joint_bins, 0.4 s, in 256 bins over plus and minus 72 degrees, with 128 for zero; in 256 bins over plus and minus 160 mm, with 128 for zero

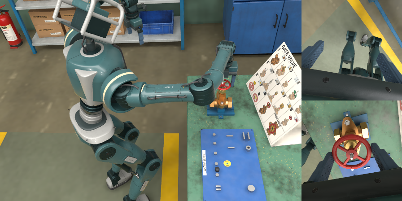R joints 106 48 -107 85 -79 86 -17, 520 -290 170, 0 0 -100, 79 -61 0, 77. L joints 111 48 -79 126 -63 102 -98, 314 161 287, 0 0 -100, 0 -100 0, 110. Torso joints 372. Base. Camera -250 -1054 1196, 31 62 -72, 84 -53 -9

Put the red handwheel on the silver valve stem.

128 128 128 128 128 128 128 213 128 128 128 128 128 128 128 255 128 128 128 128
